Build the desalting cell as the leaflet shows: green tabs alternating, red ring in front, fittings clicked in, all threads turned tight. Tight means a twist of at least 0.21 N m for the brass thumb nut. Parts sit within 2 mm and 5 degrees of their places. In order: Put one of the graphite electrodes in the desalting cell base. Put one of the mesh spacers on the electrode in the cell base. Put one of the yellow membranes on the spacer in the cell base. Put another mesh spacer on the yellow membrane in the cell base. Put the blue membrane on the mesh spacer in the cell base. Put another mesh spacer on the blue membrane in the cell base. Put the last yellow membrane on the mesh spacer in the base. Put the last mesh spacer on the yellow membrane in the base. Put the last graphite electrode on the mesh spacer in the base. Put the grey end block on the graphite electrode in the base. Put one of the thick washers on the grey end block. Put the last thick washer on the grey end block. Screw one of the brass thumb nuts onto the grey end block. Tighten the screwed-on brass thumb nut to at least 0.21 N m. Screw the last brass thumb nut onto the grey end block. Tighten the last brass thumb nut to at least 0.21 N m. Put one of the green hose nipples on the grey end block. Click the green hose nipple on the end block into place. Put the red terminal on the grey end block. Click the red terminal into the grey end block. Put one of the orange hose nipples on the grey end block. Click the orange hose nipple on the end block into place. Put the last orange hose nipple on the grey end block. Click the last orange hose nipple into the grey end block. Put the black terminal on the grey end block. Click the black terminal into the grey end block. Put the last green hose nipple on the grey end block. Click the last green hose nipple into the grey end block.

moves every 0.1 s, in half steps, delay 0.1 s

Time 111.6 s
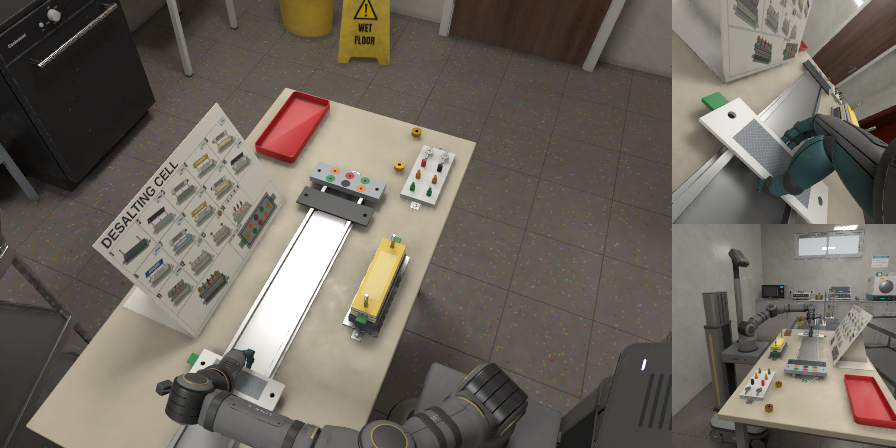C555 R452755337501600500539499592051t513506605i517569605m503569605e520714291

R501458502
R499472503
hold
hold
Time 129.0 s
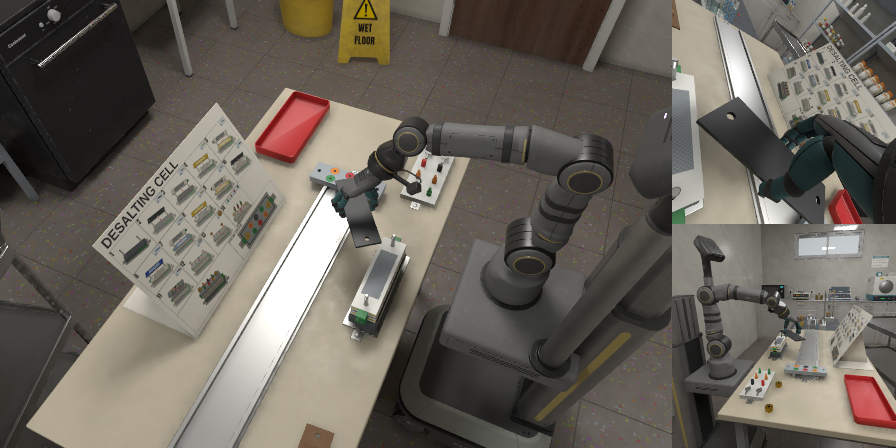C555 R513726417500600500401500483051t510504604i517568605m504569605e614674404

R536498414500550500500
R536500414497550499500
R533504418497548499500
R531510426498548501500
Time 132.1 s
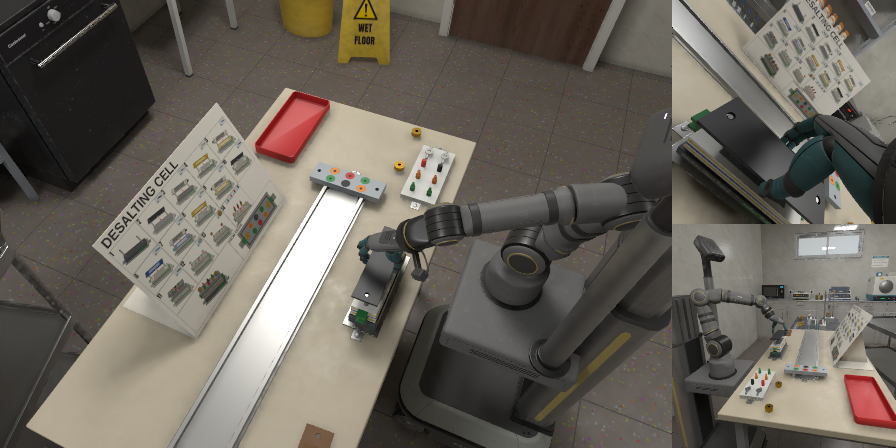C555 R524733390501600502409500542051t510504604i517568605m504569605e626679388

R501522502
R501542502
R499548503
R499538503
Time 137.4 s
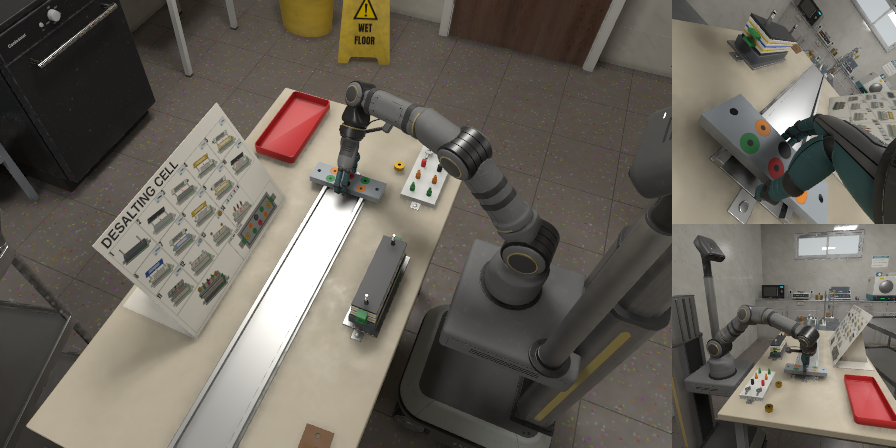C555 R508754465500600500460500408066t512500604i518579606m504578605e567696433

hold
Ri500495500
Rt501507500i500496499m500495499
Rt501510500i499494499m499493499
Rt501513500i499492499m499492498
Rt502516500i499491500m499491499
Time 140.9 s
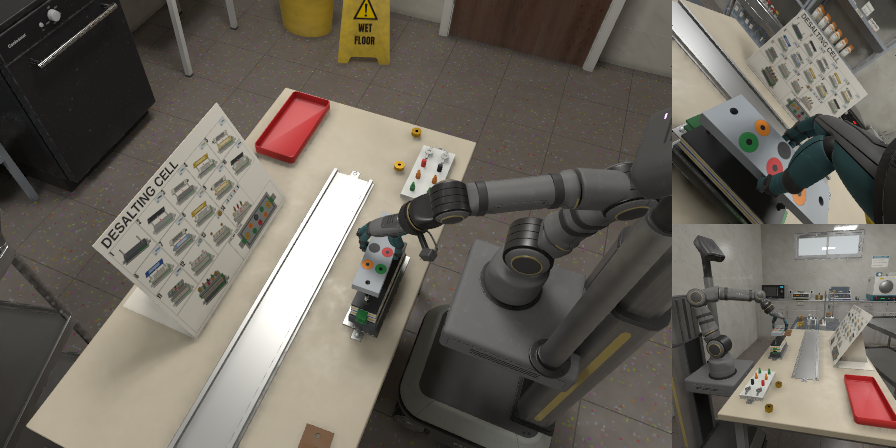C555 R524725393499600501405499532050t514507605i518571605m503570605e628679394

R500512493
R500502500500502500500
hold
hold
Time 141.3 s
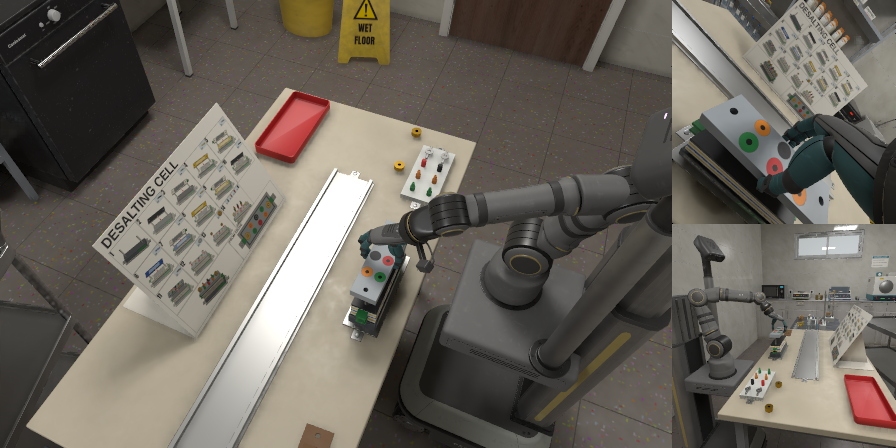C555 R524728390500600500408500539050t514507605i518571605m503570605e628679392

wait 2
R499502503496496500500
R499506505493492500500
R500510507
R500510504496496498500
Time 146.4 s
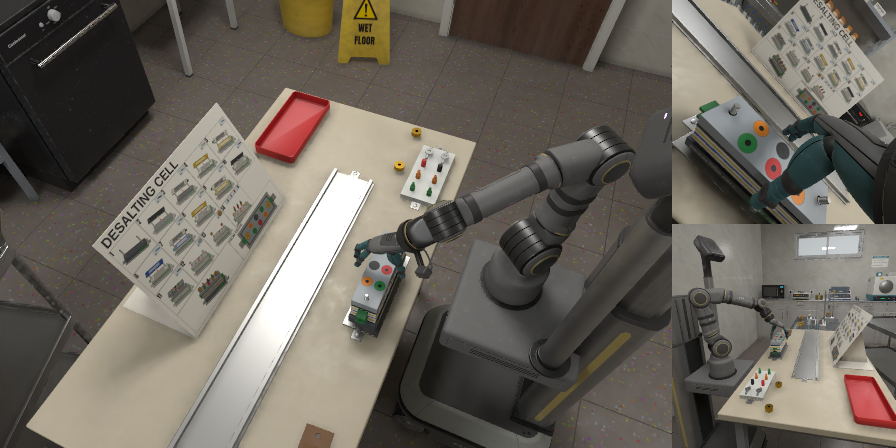C555 R525737391501600497407502536080t513493604i520587605m505588605e622676413

R538458580501502502500t500512500i500488500m500488500
R551478607t500513500i500489500m500488500
R558490619t500513500i500488500m500488500
R559498621502502499500t500506500i500488500m500488500e576548534
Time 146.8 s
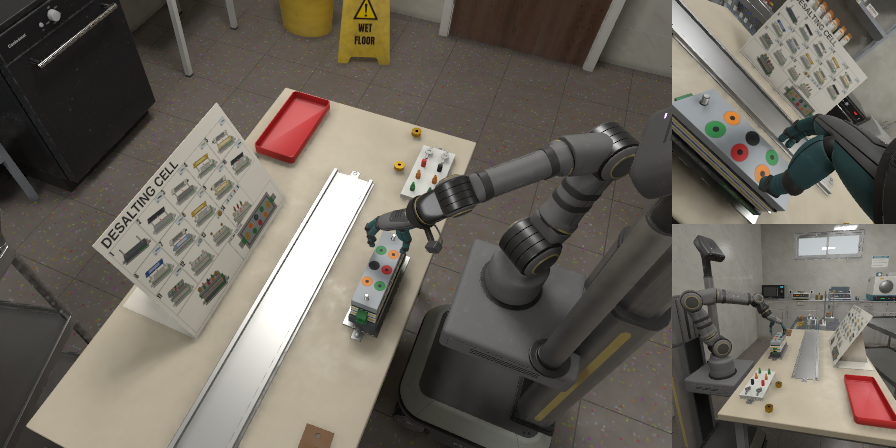C555 R529730399500600497407501536052t513508604i520572605m505574605e631680419

R560500622t500503500i500495500m500495500e571550530
R559500621t500502500i500496500m500495500e565554532
R560500622t500504499i499497499m500497499e558554528
R559500621t500499500i500499500m500499500e552558530
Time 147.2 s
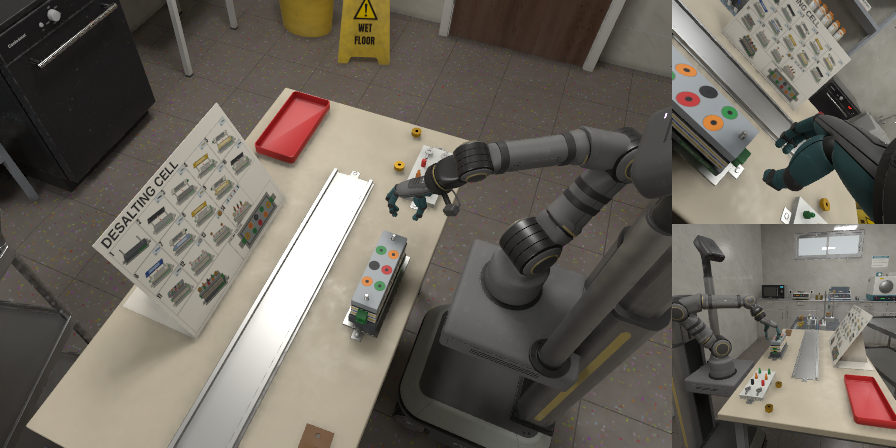C555 R540729423499600497407500537031t513517604i520561605m505562605e644688425

R559500621503502498500t500502500i500498500m500498500e546556527
R559500621t501513497i499494499m500493498e540552521
R558500623t500500501i499500500m500499500e533546513
R558500623t500498500i500501500e527540510
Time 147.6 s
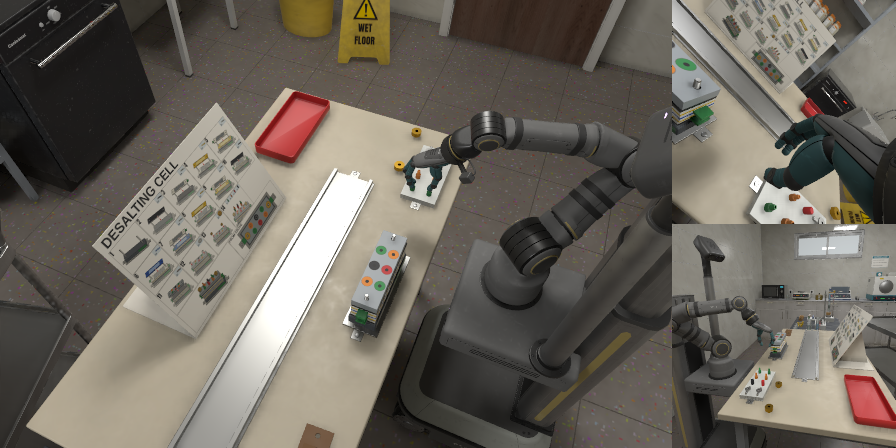C555 R550729441499600498407500537027t513519604i520559605m505560605e653699429

R558500623502502499500i501503501m500503501e521534508
R559502621t500497500e516530511
R559504621503502498500e511526515
R557516617e508526518
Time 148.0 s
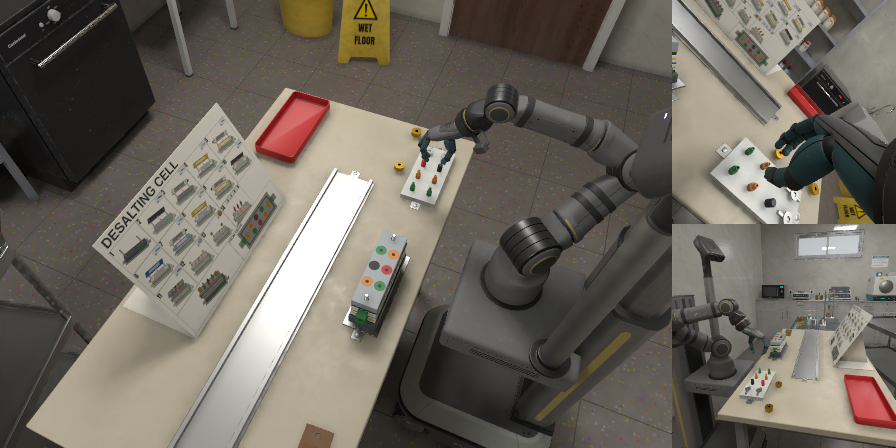C555 R560729462499600498407500538026t513520604i520559605m505559605e657705432

R553532610503502498500e508528518
R542556591
R532576570503504501500e511516498
R519584544e509506488
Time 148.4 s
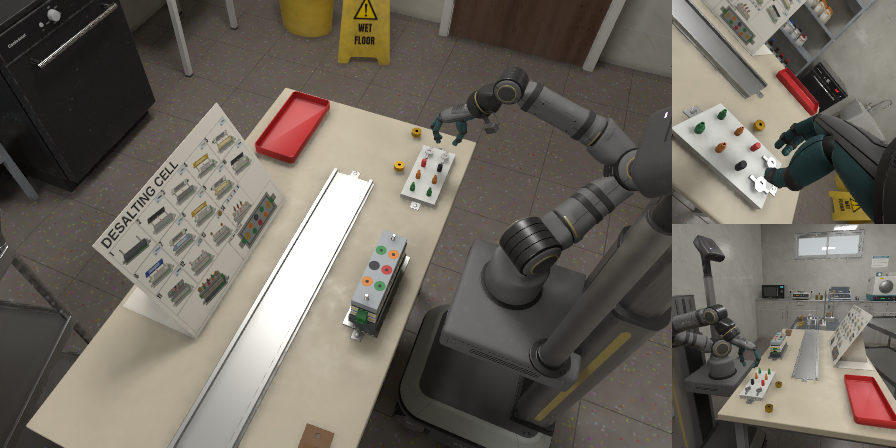C555 R571735483500600499408500538027t513519604i520559606m505559605e658711435

R510580522e509504488
R502556508
R499530503502500499500
R498510501
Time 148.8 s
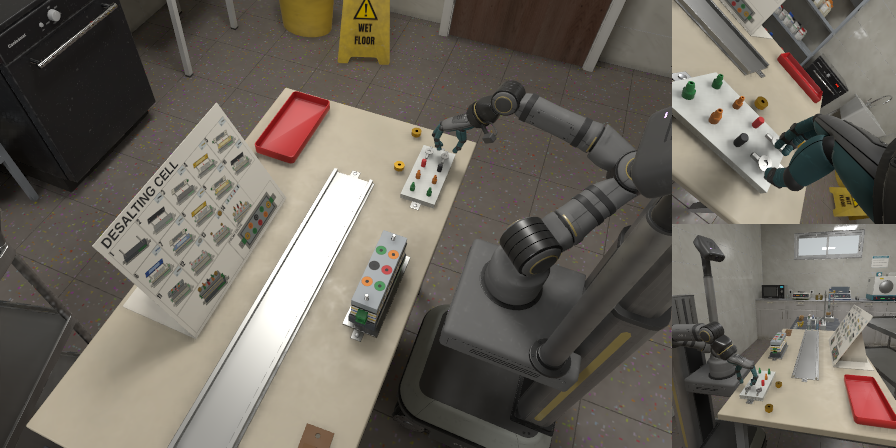C555 R573748488499600500408500539027t513519604i520559606m505559605e660712434

hold
hold
hold
hold
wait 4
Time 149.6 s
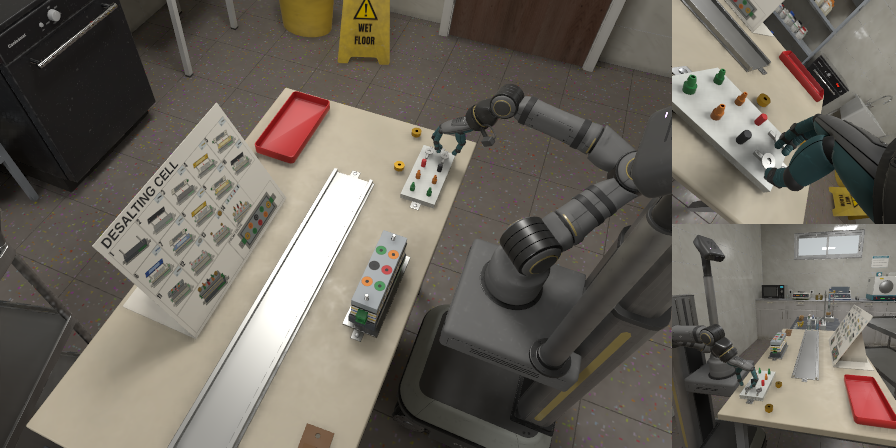C555 R573749489500600500408500539027t513519604i520559606m505559605e660712433

R496512500
R495522499
R495526499
R497520499
R498512501
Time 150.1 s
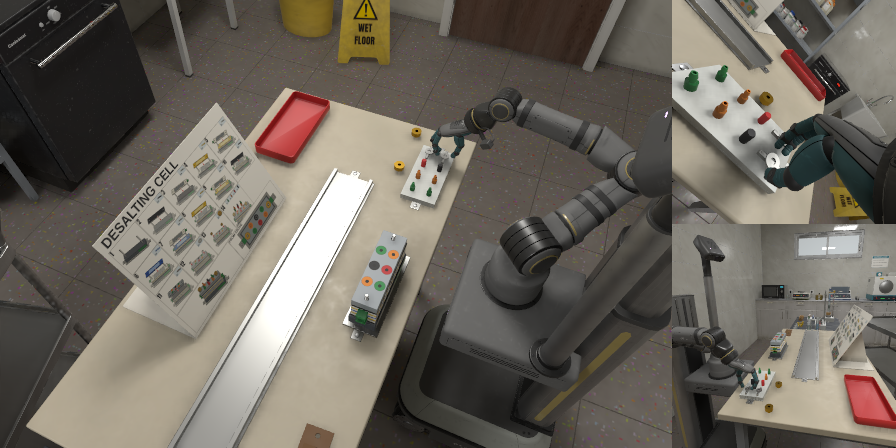C555 R573752488500600500408500539027t513519604i520559606m505559605e660712434

hold
R498502501
hold
hold
Rt500505500i500494500m500495500
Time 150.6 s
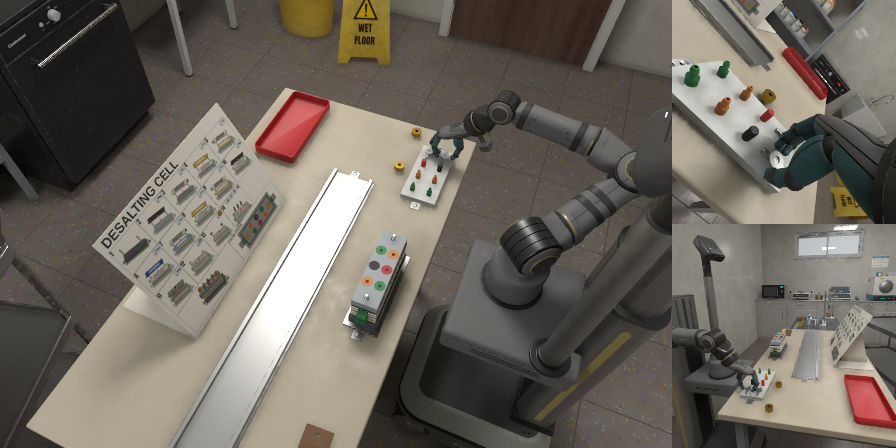C555 R573754488500600500408500539027t513519604i520559606m505559605e660713434

hold
Ri500494499
Rt500504500i500494499m500495500
Rt500501500i500498500m500495500
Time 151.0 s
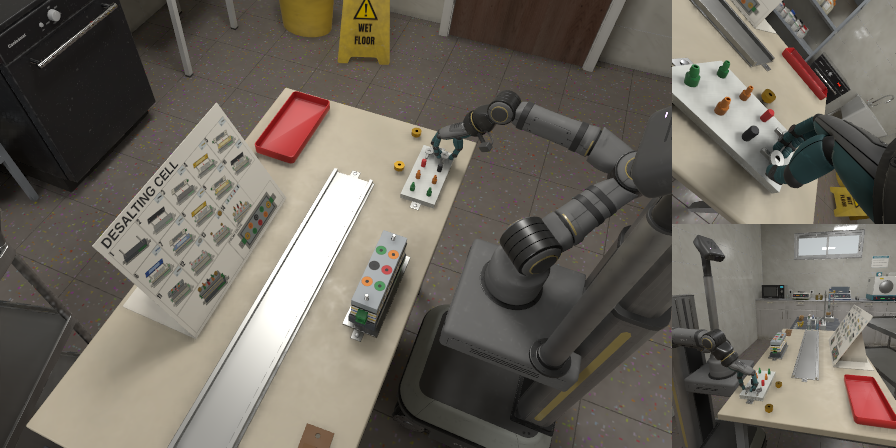C555 R573754488500600500408500539018t513523604i520553605m505555605e660713434

Rt500499500i499500500m500495500
Rt500501500i499500500m500500499
Rm500501499
R498498501
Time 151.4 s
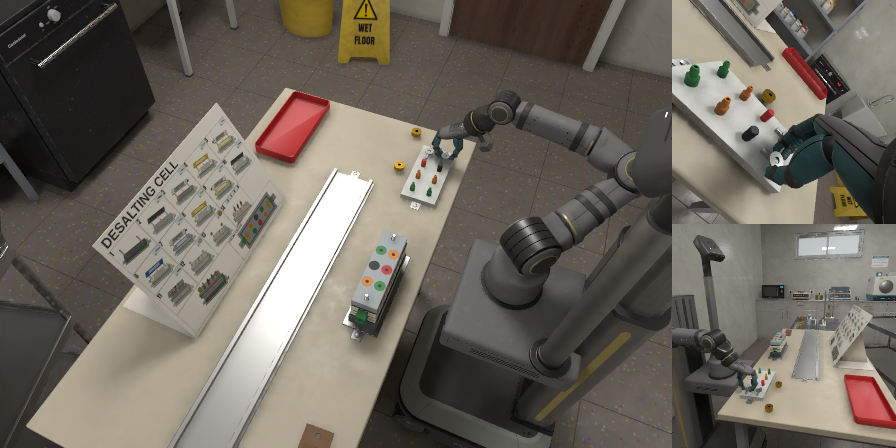C555 R573754488500600500408500539017t513522605i520552605m505552605e660713434

R498492501t500503499i500498499
R498472501
R497440499i500499500m500499500
R495410491e490482499
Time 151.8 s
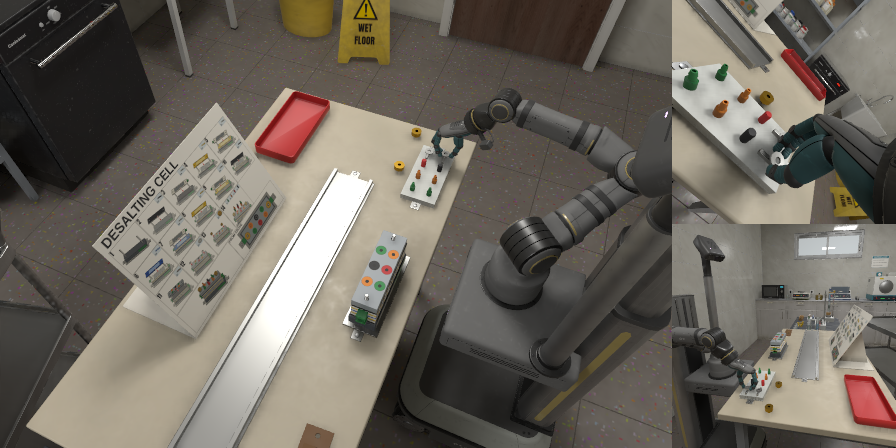C555 R573751488500600500408500539016t513523604i520551605m505554605e660712434

R486388476e485474497
R473392451e485468490
R461410421e486464480
R448442396e491468477
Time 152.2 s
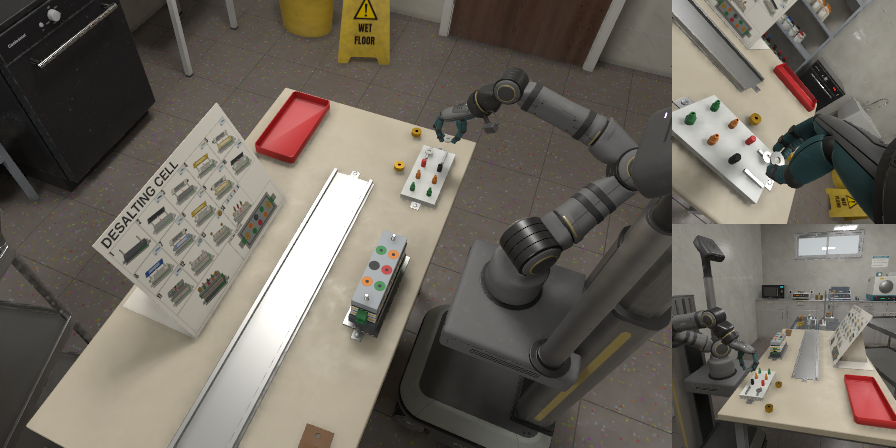C555 R571735485500600501408500539016t513524604i520552606m505554605e658708433

R440470382e495482487
R437488377e494488497
R438498374e489484497
R438500374e482472492
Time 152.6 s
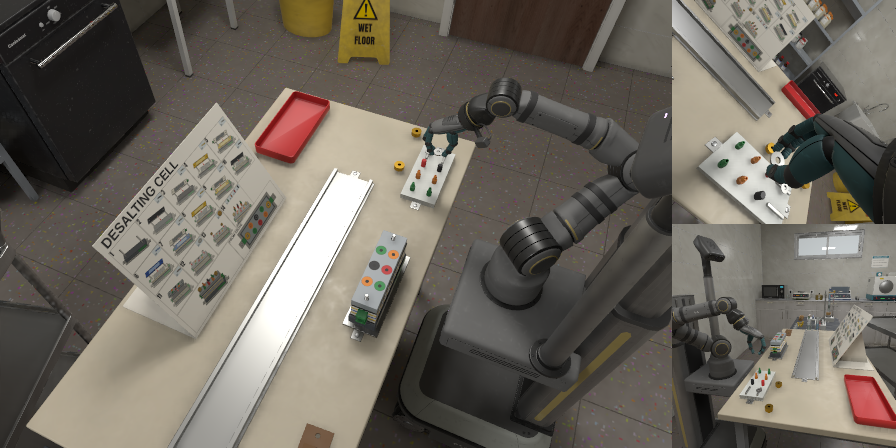C555 R560727463500600501408500540016t513524604i520552606m505554605e656703430

R437502372e475464489
R435502373e466456490
R435502373e459452489
R438500374e453444479
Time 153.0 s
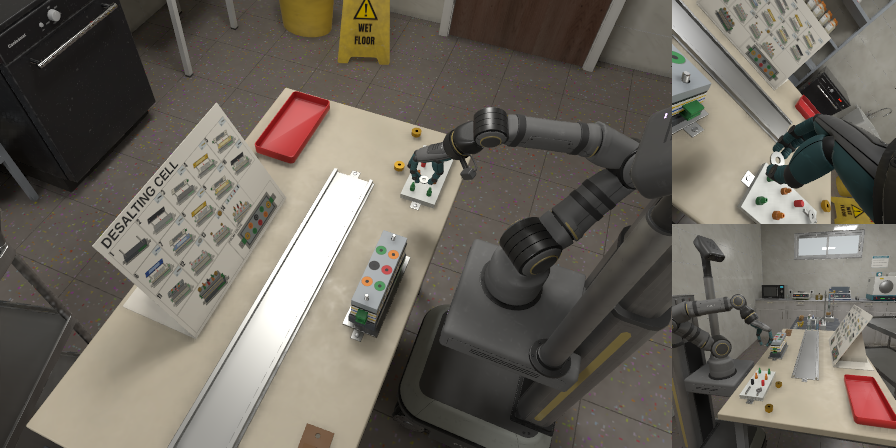C555 R550727441500600501408500540016t513524604i520552606m505554605e652698428

R437500372e444442472
R437500372e436442470
R435502373e430446471
R436502375e423448468
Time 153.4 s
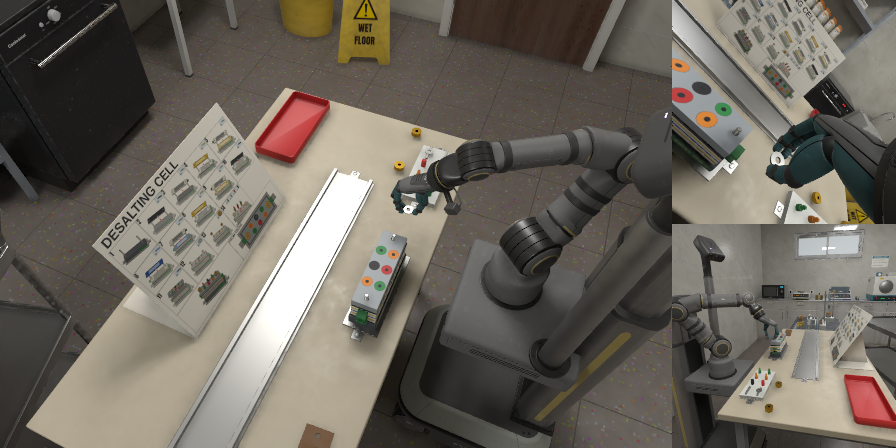C555 R539727419500600501408500540016t513524604i520552606m505554605e643687424

R435500373e419452464
R435500373e413456458
R437500372e408462454
R438500374
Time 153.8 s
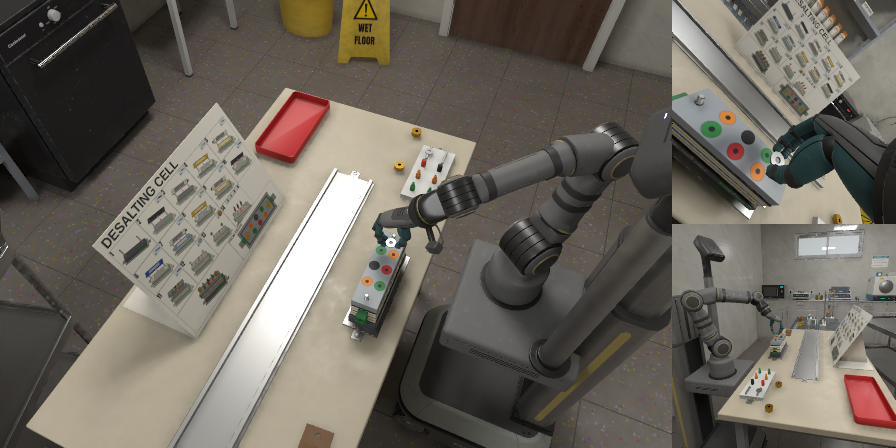C555 R530728400500600501408500540016t513524604i520552606m505554605e629679418

R439500376
R445508393
R458520420
R474524452
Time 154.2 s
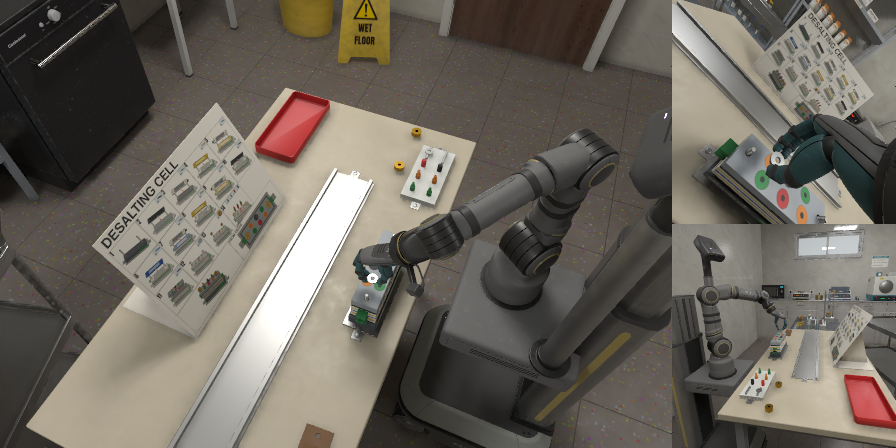C555 R519728378501600501408500540016t513524604i520552606m505554605e613674409

hold
R497506495
hold
hold
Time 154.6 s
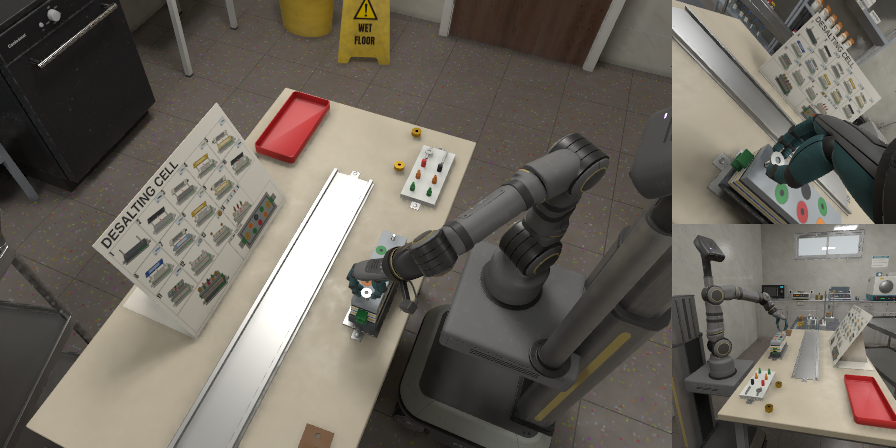C555 R516731372500600500408500539016t513524604i520552606m505554605e607674405

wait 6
R499498503
hold
hold
R501502502499500503500
R500506500498500504500
R500508500
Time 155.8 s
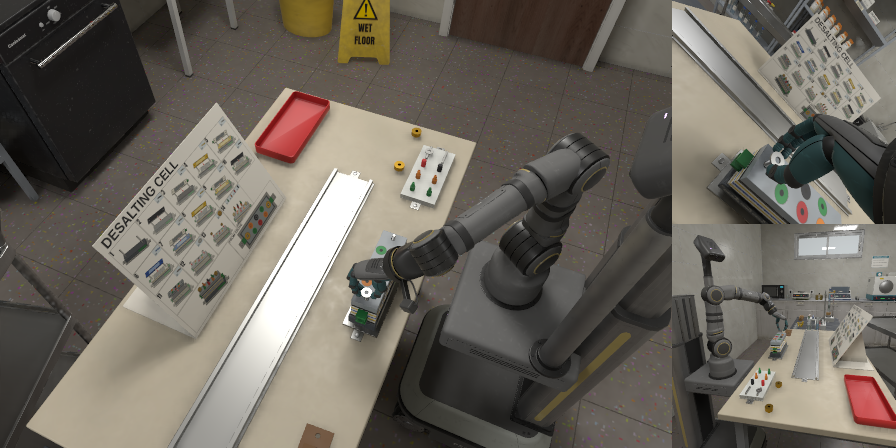C555 R516731372499600500408499539016t513524604i520552606m505554605e608674406

R500508500
R499506503498500501500
hold
R498502501
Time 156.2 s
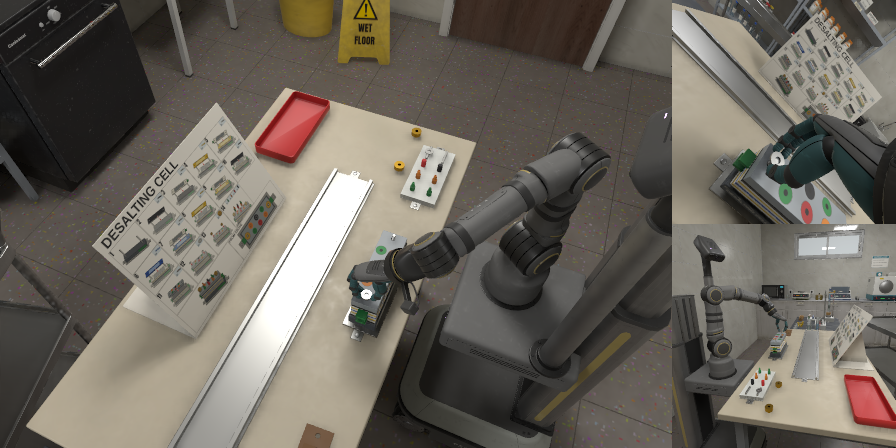C555 R516733372498600499408498539016t513524604i520552606m505554605e608674406

hold
R500500500
R501500502
R502500503
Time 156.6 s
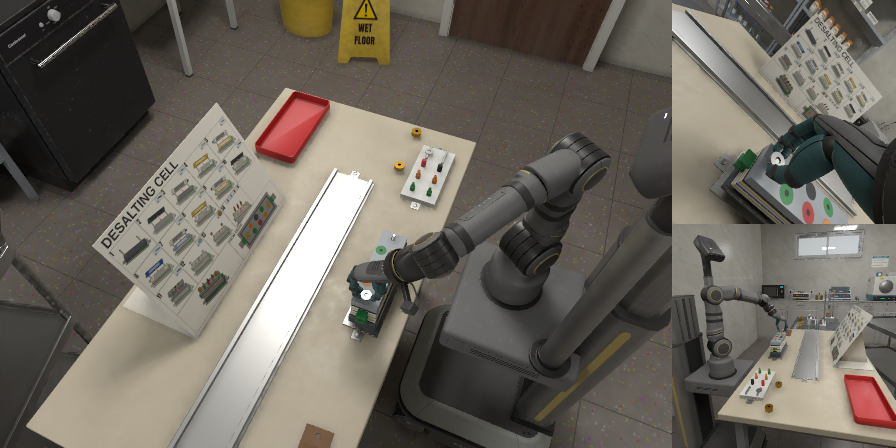C555 R516733371498600499408498539016t513523604i520552605m505553605e608674406

R500502504
hold
hold
R498500501
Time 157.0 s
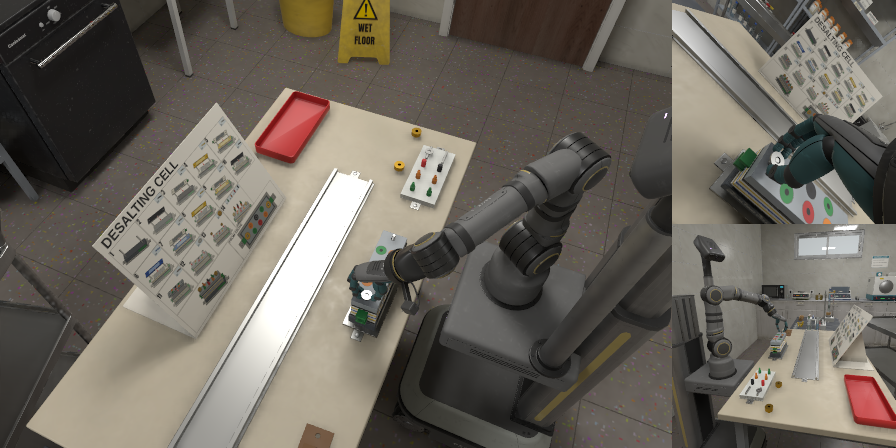C555 R516733372498600499408498539016t513523604i520552605m505553605e608674406

hold
hold
hold
R499504503
R499510503
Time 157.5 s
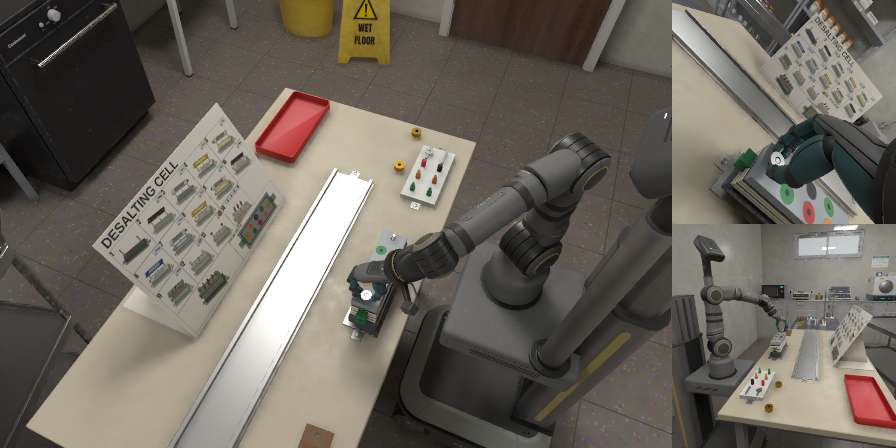C555 R516733372498600499408498539016t513523604i520552605m505553605e608674406

hold
hold
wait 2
Rt500501500
Rt500501500m500499500
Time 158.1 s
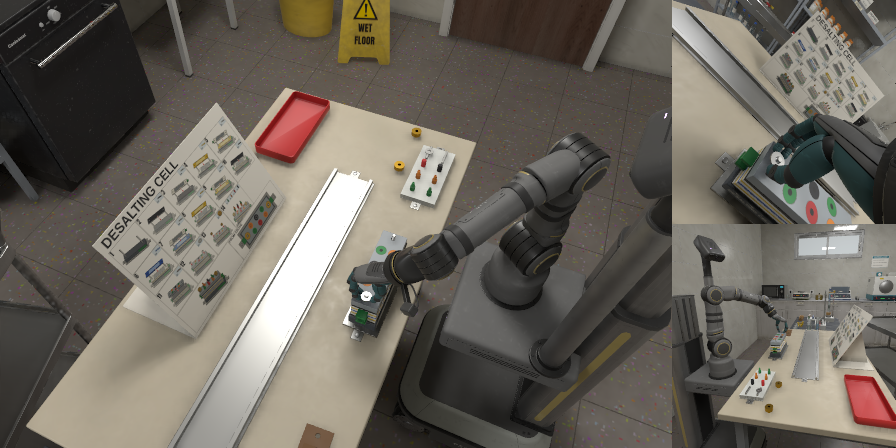C555 R516735372498600499408498539016t513523604i520552605m505553605e608674406

Rt500499500i500501500m500501500
Rt500498500i500502500m500502500
Rt500497500i500503500m500503500
Rt500497500i500504500m500504500
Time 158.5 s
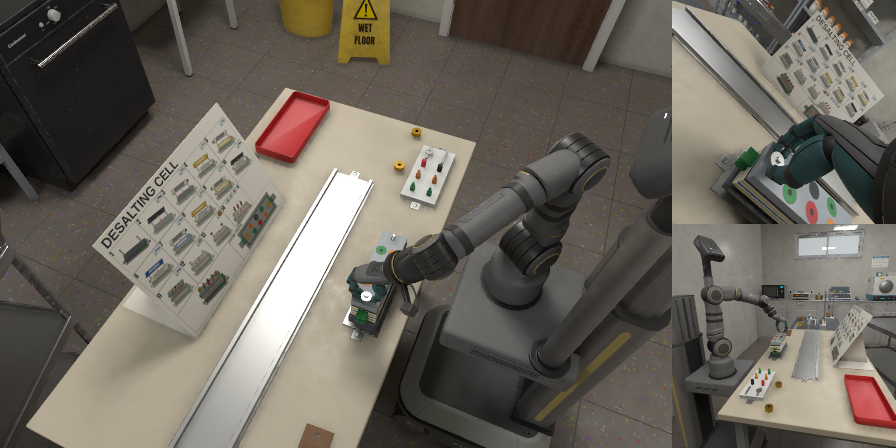C555 R516735372498600499408498539018t513523604i520552605m505554605e608674406

Ri500506500m500504500
hold
Ri500503500
hold
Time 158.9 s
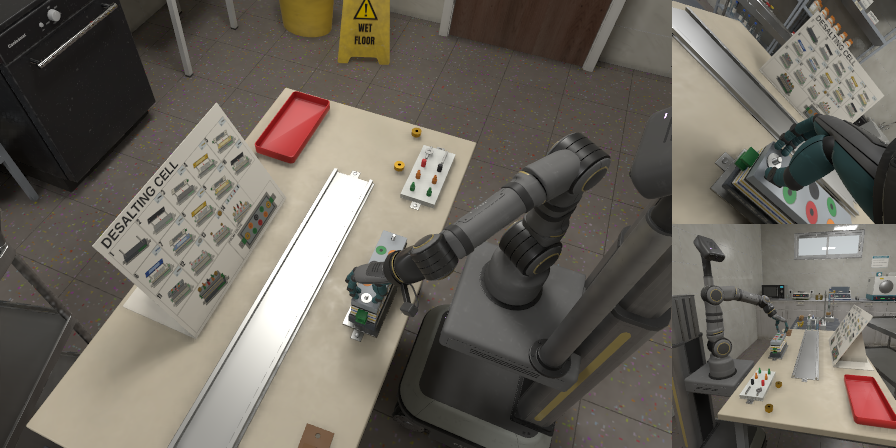C555 R516735372498600499408498539026t512520604i520558605m505559605e608674406

R504488511
R511470526
R522462557
R533472592
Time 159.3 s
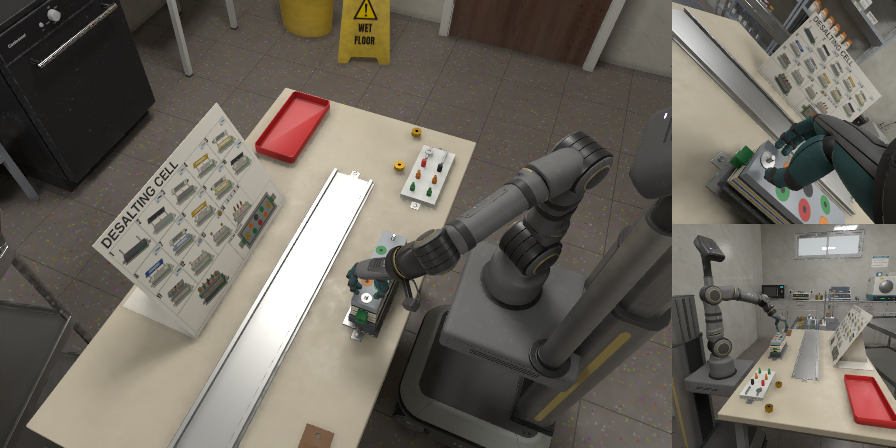C555 R517732374498600499408498539027t512520604i520559605m505559605e610674407

R544486618
R548496629e583522551
R550498633
R550500633501500497500
